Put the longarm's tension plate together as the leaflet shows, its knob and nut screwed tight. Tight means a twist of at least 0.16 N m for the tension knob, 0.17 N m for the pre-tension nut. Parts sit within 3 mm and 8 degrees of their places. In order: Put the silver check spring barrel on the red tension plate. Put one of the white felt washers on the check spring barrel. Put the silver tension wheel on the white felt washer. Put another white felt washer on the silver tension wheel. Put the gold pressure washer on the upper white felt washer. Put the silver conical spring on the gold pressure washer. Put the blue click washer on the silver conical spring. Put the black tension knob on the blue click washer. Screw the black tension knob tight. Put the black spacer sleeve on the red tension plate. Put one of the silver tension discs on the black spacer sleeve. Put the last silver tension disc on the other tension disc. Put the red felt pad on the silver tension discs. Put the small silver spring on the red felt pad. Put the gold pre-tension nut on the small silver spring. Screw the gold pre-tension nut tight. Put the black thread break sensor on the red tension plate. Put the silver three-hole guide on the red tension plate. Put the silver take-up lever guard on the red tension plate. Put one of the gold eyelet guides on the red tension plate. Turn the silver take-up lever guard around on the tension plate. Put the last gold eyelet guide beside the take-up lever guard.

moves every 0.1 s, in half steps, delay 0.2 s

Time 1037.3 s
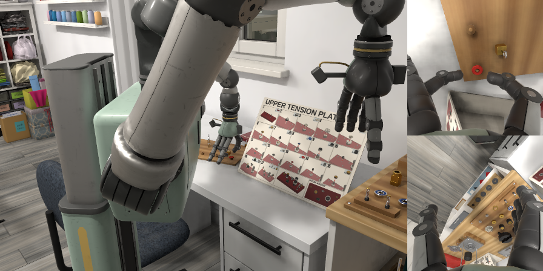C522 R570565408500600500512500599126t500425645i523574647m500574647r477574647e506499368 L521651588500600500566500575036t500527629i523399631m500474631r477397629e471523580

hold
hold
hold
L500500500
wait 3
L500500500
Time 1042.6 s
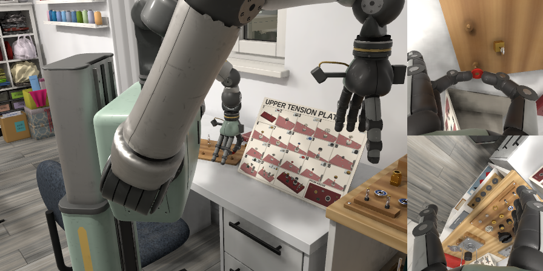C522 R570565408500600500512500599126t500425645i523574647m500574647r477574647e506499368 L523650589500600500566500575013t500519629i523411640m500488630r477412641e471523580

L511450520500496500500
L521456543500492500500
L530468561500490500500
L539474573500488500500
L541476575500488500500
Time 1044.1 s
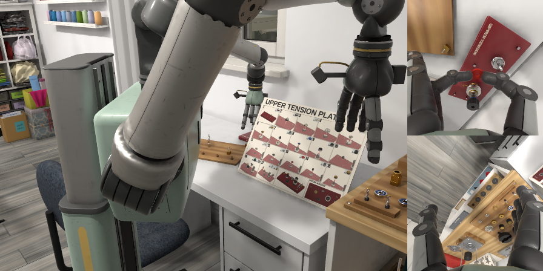C522 R570565408500600500512500599126t500425645i523574647m500574647r477574647e506499368 L553634636499600500543501590013t500519629i523411640m500489630r477412641e499532585

L523518529
L510526512
L502524502502498498500
L500518498
L498508498
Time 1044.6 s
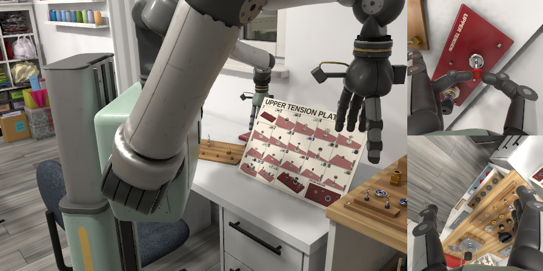C522 R570565408500600500512500599126t500425645i523574647m500574647r477574647e506499368 L560639646500600500538500592013t500519629i523411640m500489630r477412641e513542586

hold
L498498498
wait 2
L498498496
L498498494
L498502494
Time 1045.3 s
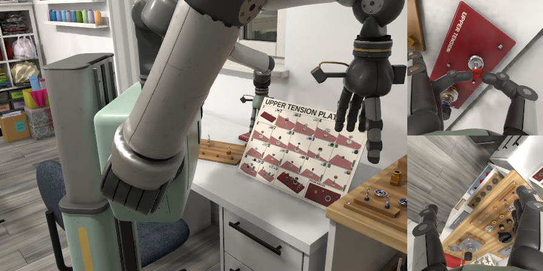C522 R570565408500600500512500599126t500425645i523574647m500574647r477574647e506499368 L561642646500600500538500593013t500519629i523411640m500489630r477412641e513544586

L498504496
L496508498
L496510498
L496514498
L496514498
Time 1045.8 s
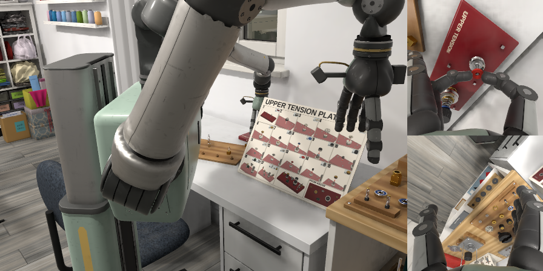C522 R570565408500600500512500599126t500425645i523574647m500574647r477574647e506499368 L560643645500600500538500593013t500519629i523411640m500489630r477412641e512544587

L496514498
L496512498
L496510498
L496508498
L496506496
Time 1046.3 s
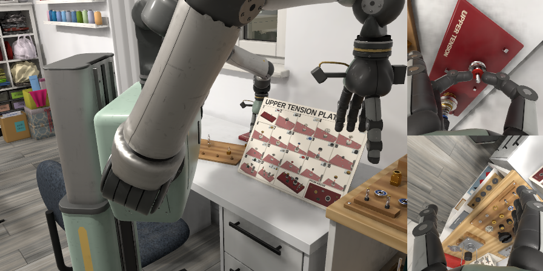C522 R570565408500600500512500599126t500425645i523574647m500574647r477574647e506499368 L560648645500600500538500593013t500519629i523411640m500489630r477412641e512547587

hold
hold
hold
Lt500499499i500499499m500502498
Lt500499500i500499500m500500501
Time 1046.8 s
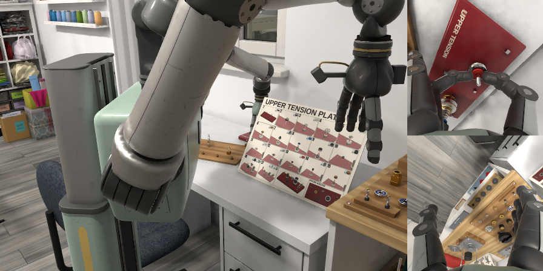C522 R570565408500600500512500599126t500425645i523574647m500574647r477574647e506499368 L560649645500600500538500593013t500520629i523411640m500489630r477412641e512547588

Lt500501500m500499500
Li500499499
L498498498t500501500m500498500
Lt500502500i500502501m500498500
Lt500505500i500500501m500494500r500498499
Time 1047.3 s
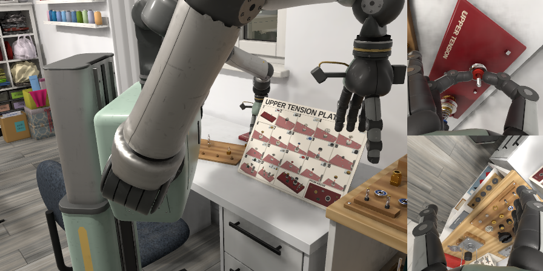C522 R570565408500600500512500599126t500425645i523574647m500574647r477574647e506499368 L560649645500600500538500593014t500521629i523411640m500489630r477412641e512547588

Lt500507500i500492495m500491500r500492494
Lt500505500i500489492r500492494
Lt500502500i500491493
Li500493494m500497500r500494496
Lt500499500i500496496
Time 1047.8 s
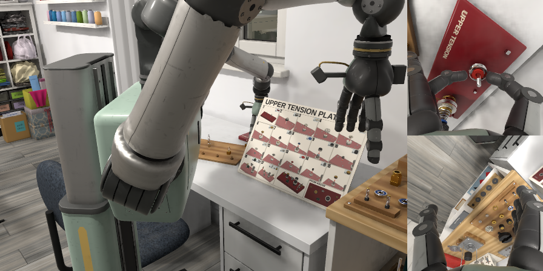C522 R570565408500600500512500599126t500425645i523574647m500574647r477574647e506499368 L560649645500600500538500593029t500526629i523405635m500480630r477408638e512547588

Lt500498500i500496496r500491492
Lt500498500i500496496r500494495
Lt500498500i500494494r500495496
hold
Li500496496r500499499
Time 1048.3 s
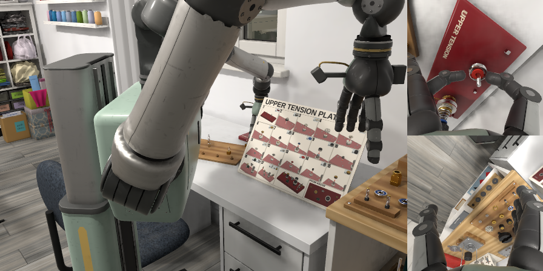C522 R570565408500600500512500599126t500425645i523574647m500574647r477574647e506499368 L560649645500600500538500593029t500524629i523402633m500478630r477398630e512547588

Li500496496
hold
Li500496496
L496496496
Lr500498498
hold
Li500496496
L498496498
L498488498500502500500
L498480498
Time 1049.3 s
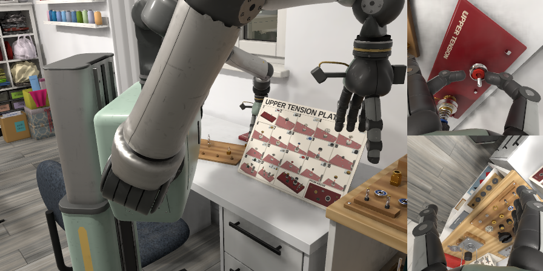C522 R570565408500600500512500599126t500425645i523574647m500574647r477574647e506499368 L560649645500600500538500593029t500524629i523402633m500478630r477399631e512547588

L498466498500502500500i500496496
L494456498500504500500
L486452498500506500500
L474454501500508500500
L450462506500514500500i500496496
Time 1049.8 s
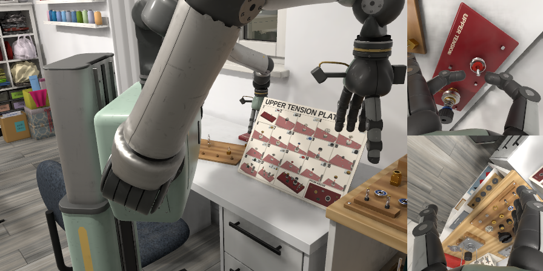C522 R570565408500600500512500599126t500425645i523574647m500574647r477574647e506499368 L559642645500600500540500591029t500524629i523402634m500478630r477399631e512543587

L426474507500522500500
L410486507498524500500
L408490507500524500500
L410492509500524500500
L410492509500524502500i500496497
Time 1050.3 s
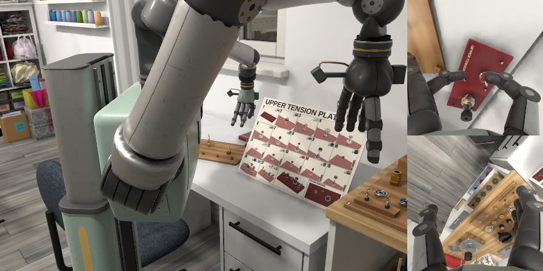C522 R570565408500600500512500599126t500425645i523574647m500574647r477574647e506499368 L542635647500600500556500583029t500524629i523403634m500478630r477399631e500535587

L408492511500524502500
L408492511500524500500
L408496509500524500500i500496496
L408500507500524500500
L408504507500524500500i500496497
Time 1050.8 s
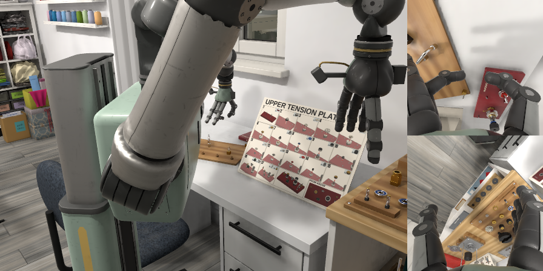C522 R570565408500600500512500599126t500425645i523574647m500574647r477574647e506499368 L518633650500600500573500568029t500524629i523400632m500478630r477399631e486529585

L408508503500526500500i500497498
L410510503500526500500i500497497
L414512503500526500500
L412510505500526500500i500498498
L408510505502526502500
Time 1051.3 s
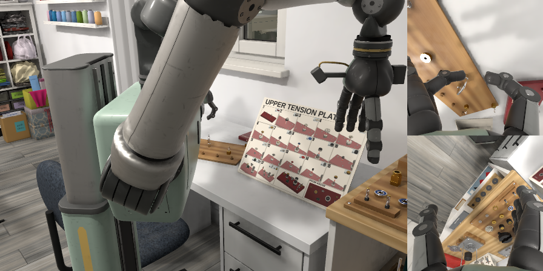C522 R570565408500600500512500599126t500425645i523574647m500574647r477574647e506499368 L494636652500600500587500549029t500524629i523399631m500478630r477399631e476526583

L408512505502524500500
L408512503500526500500
L410510503500526500500
L416514503500524500500
L432524502500518500500
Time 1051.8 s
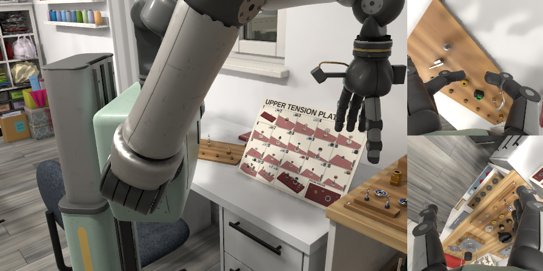C522 R570565408500600500512500599126t500425645i523574647m500574647r477574647e506500368 L470639654500600500597500526029t500524629i523399631m500478630r477399631e469526582

L452532502500512500500
L472538501
L486538498502502502500
L494530496
L494518496
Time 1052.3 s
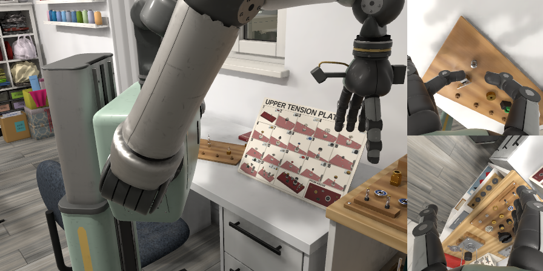C522 R570565408500600500512500599126t500425645i523574647m500574647r477574647e506500368 L456648655500600499599500514029t500524629i523399631m500478630r477399631e464532585

L496508498
L498502498
hold
hold
L500500498
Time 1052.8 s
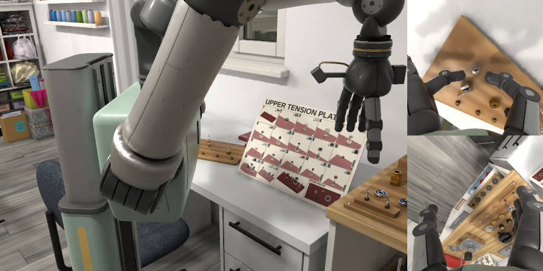C522 R570565408500600500512500599126t500425645i523574647m500574647r477574647e506500368 L455652655500600500599500513029t500524629i523399631m500478630r477399631e464535586

L500502498
L500508498
L498512498
L498514496
L498512496
L498508498
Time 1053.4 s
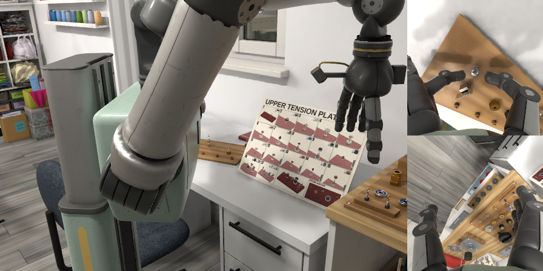C522 R570565408500600500512500599126t500425645i523574647m500574647r477574647e506500368 L456654655500600500599500513029t500524629i523399631m500478630r477399631e464536587

L498506500
hold
L500500498
hold
hold
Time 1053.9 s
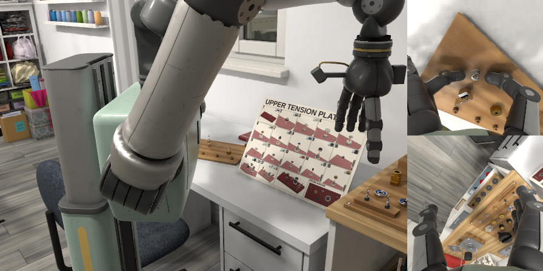C522 R570565408500600500512500599126t500425645i523574647m500574647r477574647e506500368 L456656654500600500599500513029t500524629i523399631m500478630r477399631e464538587

Lt500498500i500499499m500501500r500498498
Lt500495500m500505500
hold
Lt500496500i500498498m500505500r500498498
Lt500497500m500505500
Lm500505500
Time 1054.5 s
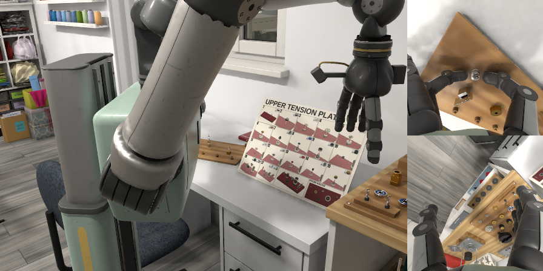C522 R570565408500600500512500599126t500425645i523574647m500574647r477574647e506500368 L456656654500600500599500513021t500520629i523400631m500482630r477399631e464537587

Lt500497500m500505500
Lt500496500m500505500
Lt500496500
Lt500500499m500501500
Lt500499498i500498498m500503498r500499499
Li500502501m500504497r500502501
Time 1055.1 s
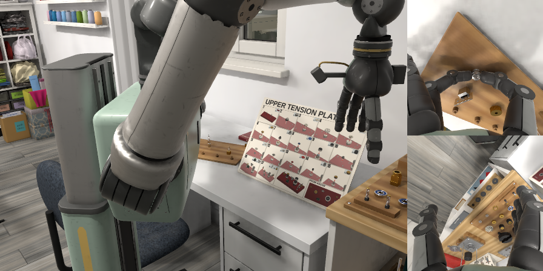C522 R570565408500600500512500599126t500425645i523574647m500574647r477574647e506500368 L456656654500600500599500513010t500516630i523400632m500489631r477400631e464537587

Lt500497499i500504503m500505498r500504503
Lt500497499i500504503r500504503
Li500502501r500503503
L500500498500500498500t500497499m500505498r500503502
Li500499499r500503502
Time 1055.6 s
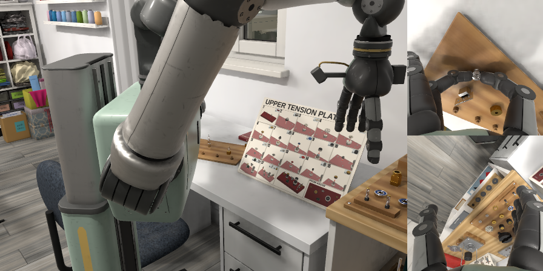C522 R570565408500600500512500599126t500425645i523574647m500574647r477574647e506500368 L456656654499600500599501513009t500516629i523407637m500490630r477404635e464537587

Lr500504503
Lt500496499i500497498r500507505
Lt500497499
Lt500498501i500489492m500496502r500497498
Lr500496496
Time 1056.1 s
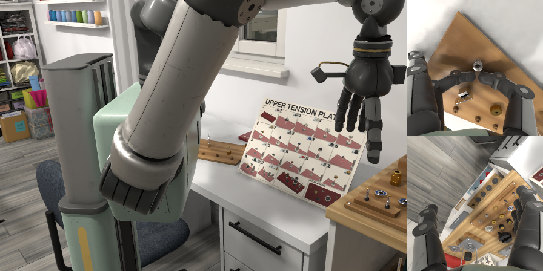C522 R570565408500600500512500599126t500425645i523574647m500574647r477574647e506500368 L456656654499600500599501513002t500514628i523412641m500494628r477404635e464537587

Li500493494r500495496
Li500496496r500494495
Li500495495r500494494
Lr500495495
Lr500497497
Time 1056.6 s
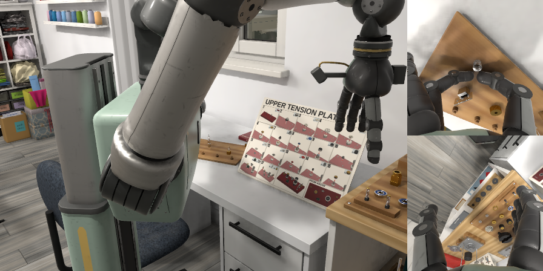C522 R570565408500600500512500599126t500425645i523574647m500574647r477574647e506500368 L456656654500600500599500513004t500512629i523402633m500490630r477400632e464537587

hold
L498496500
L498494500
L498492498
L498490498
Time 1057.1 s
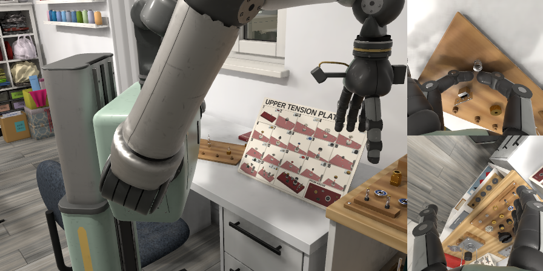C522 R570565408500600500512500599126t500425645i523574647m500574647r477574647e506500368 L456656654500600500599500513004t500512629i523398629m500490630r477399631e463537587

L498488498
L498488498
L496490498
hold
L498496498
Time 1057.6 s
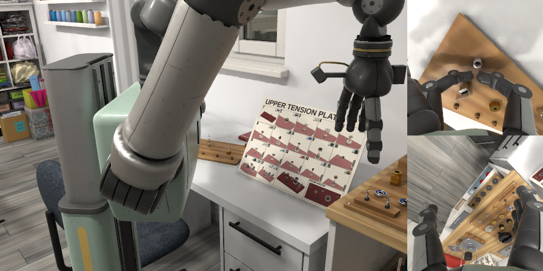C522 R570565408500600500512500599126t500425645i523574647m500574647r477574647e506500368 L456654654500600500599500513004t500512629i523398629m500490630r477399631e464536587

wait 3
Lt500504500m500496500
Lt500507500m500493500
Lt500508500m500492500
Lt500506500
hold
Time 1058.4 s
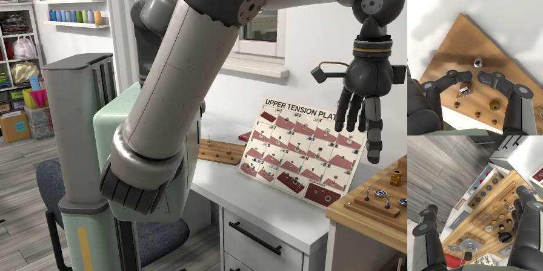C522 R570565408500600500512500599126t500425645i523574647m500574647r477574647e506500368 L456654654500600500599500513010t500514629i523398629m500487630r477399631e464536586

hold
Lm500499500
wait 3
L498498502
L498498506
L498498510
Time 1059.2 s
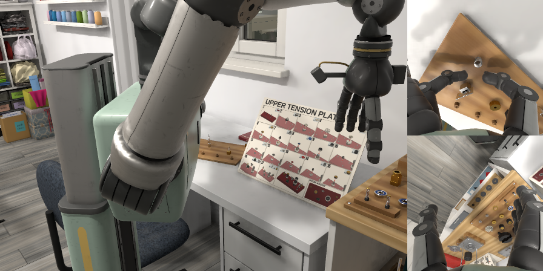C522 R570565408500600500512500599126t500425645i523574647m500574647r477574647e506500368 L456654654500600500599500513022t500520629i523398629m500481630r477399630e463536586

L498498512
L498500514
L498500514
L498500510
L498500506
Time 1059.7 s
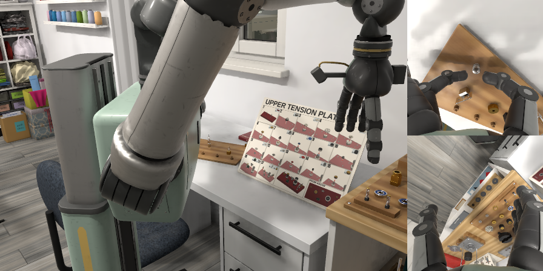C522 R570565408500600500512500599126t500425645i523574647m500574647r477574647e506500368 L456654658500600500599500513022t500520629i523398629m500481630r477399630e464538588

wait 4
L500498498
hold
hold
L498498498
hold
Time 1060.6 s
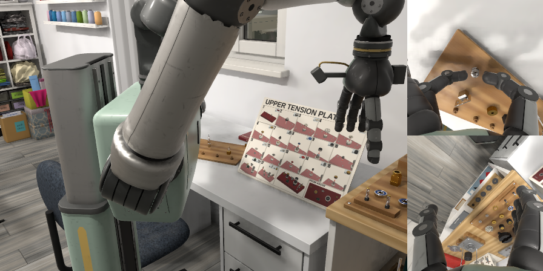C522 R570565408500600500512500599126t500425645i523574647m500574647r477574647e506500368 L456654659500600500599500513022t500520629i523398629m500481630r477399630e465539589

Lt500498500m500502500r500499499
Lt500494500m500505500
Lt500495500
Lt500496500m500505500r500498498
Lt500497500m500505500
Lt500497500m500505500
Lt500497500m500505500
Lt500496500m500502500
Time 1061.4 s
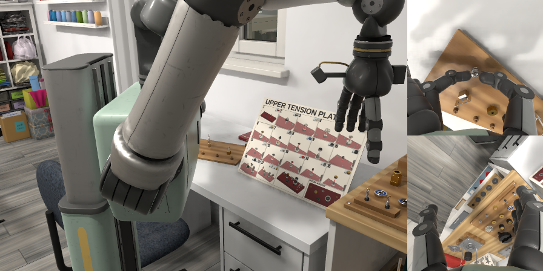C522 R570565408500600500512500599126t500425645i523574647m500574647r477574647e506500368 L456654659500600500599500513010t500515629i523398629m500487631r477400632e464539589

Lt500499498i500501501m500503498r500498498
Li500502502r500501500
Li500503503r500501501
Lt500499499i500504504r500501501
Li500506505
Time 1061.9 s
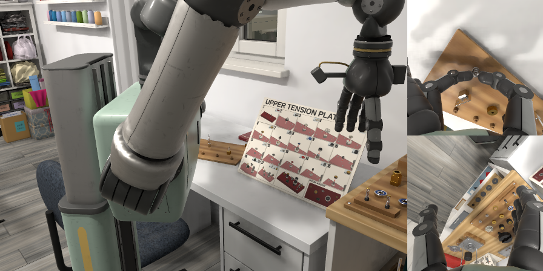C522 R570565408500600500512500599126t500425645i523574647m500574647r477574647e506500368 L456654659500600500599500513007t500514629i523399630m500490631r477402633e464539589

Li500506505r500501500
hold
hold
Lt500498499m500503499r500504503
hold
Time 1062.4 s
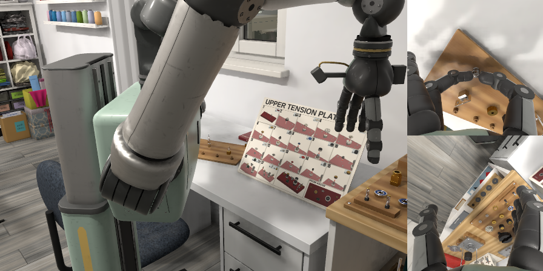C522 R570565408500600500512500599126t500425645i523574647m500574647r477574647e506500368 L456654659500600500599500513007t500515629i523405636m500490630r477405635e464539589

hold
L498496498
L498494498
L500492498
L500490498
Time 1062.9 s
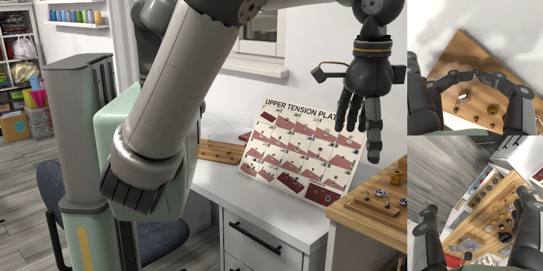C522 R570565408500600500512500599126t500425645i523574647m500574647r477574647e506500368 L456654659500600500599500513007t500515629i523406637m500490630r477408638e464539588

L498488498
L496488498
L498490498
L498492498
hold
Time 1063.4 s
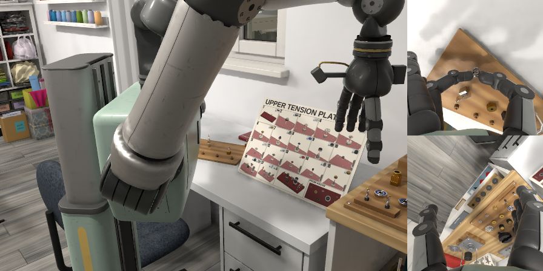C522 R570565408500600500512500599126t500425645i523574647m500574647r477574647e506500368 L456651659500600500599500513007t500515629i523406637m500490631r477409638e465538588

L498498498
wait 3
L500490498
L500480498500498500500
L502466498500496500500
L506456498500494500500
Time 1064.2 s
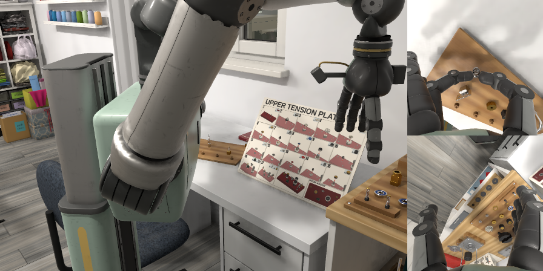C522 R570565408500600500512500599126t500425645i523574647m500574647r477574647e506500368 L456651659500600500599500513007t500515629i523406637m500490631r477409638e465537587

L516452497500490500500
L534456495500486500500
L558466494500482500500
L578476493500478500500
L586482491500476498500e520490497
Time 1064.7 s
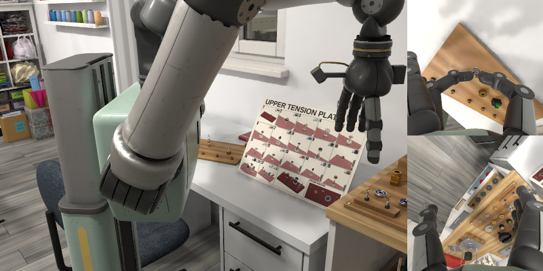C522 R570565408500600500512500599126t500425645i523574647m500574647r477574647e506500368 L460640658500600500598500521007t500515629i523406637m500490631r477409638e467530584

L588482491500474498500e518492497
L590482489498474500500e526494501
L594482487498476500500e532496501
L594480487500476500500
L592480487500476500500
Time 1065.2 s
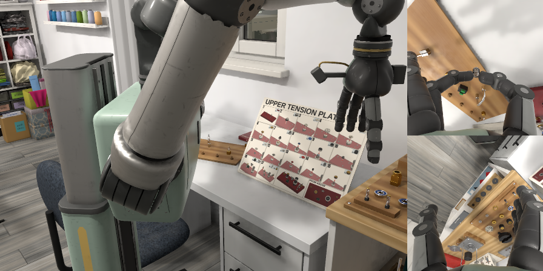C522 R570565408500600500512500599126t500425645i523574647m500574647r477574647e506499368 L484635656500600500590500543007t500515629i523406637m500490631r477409638e473526583

L592480487500476498500
L588486487500476498500
L590492487500474500500
L590498487500476500500
L592502487500476500500
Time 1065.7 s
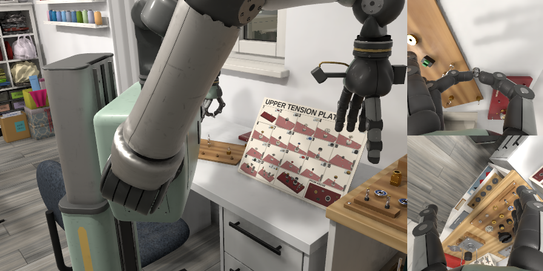C522 R570565408500600500512500599126t500425645i523574647m500574647r477574647e506500368 L509630653500600500578500563007t500515629i523406637m500490631r477409638e482526583

L594502487500476498500
L592502489500476498500
L592502487500476500500
L592502485500476500500
L590502485500476498500
